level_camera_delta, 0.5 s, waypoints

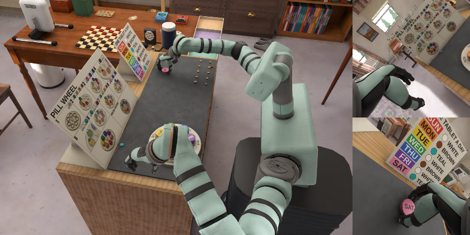R -53 858 1192, 0 100 0, -88 0 48, 44, tips 13 11 105, 18 67 105, 3 67 106. L -89 671 445, 1 100 0, 96 0 -29, 45, tips 13 -11 105, 18 -69 106, 3 -68 105. Camera 881, 1 72 70, 100 -1 0

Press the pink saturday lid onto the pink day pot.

R500500501500500500476t502521496i499485498m500491499 L500500500500500500501t500501500i500500500m500500501
